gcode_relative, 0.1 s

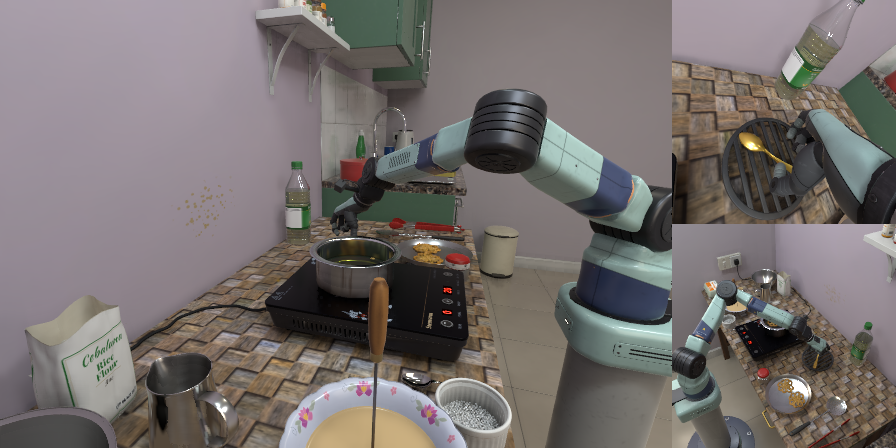R 656 -117 66, 8 8 -99, 77 -64 1, 26, tips 16 19 107, 16 75 107, 7 44 74, -10 40 66, -21 39 59. Camera 380 789 380, 30 -91 -27, -95 -31 0

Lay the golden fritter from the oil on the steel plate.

G91 G1 X-1.4 Y1.2 Z7.0 A0.0 B0.5 C1.5 S33.1
M100 (thumb) 0.5 0.6 1.0
M100 (index) -0.2 0.7 1.9
